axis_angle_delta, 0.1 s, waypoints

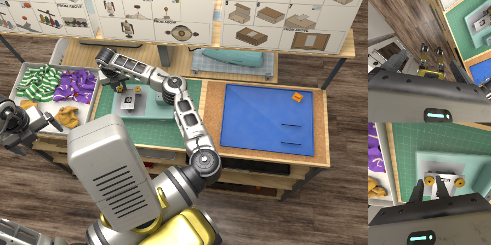R 597 -190 108, 0 1 -100, -38 -92 -1, 31. L 386 118 422, 0 0 -100, 0 -100 0, 110. Base. Camera -152 -64 1236, 36 -20 -91, -60 -80 -7

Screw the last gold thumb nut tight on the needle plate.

right position: 0.0 0.0 0.0; rotation: -0.01 -0.01 1.00 28.6
left position: 0.0 -0.1 0.0
base: -0.1 0.0 0.0
